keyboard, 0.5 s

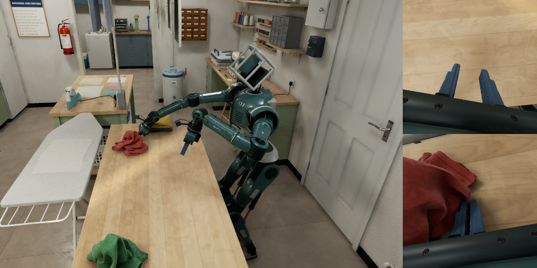R -430 891 1643, -65 74 -16, -23 0 97, 4. L -71 700 1182, -37 93 -1, 13 6 99, 35. Base. Camera 1790, 1 46 89, 100 -2 0

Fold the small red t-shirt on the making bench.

R> x4
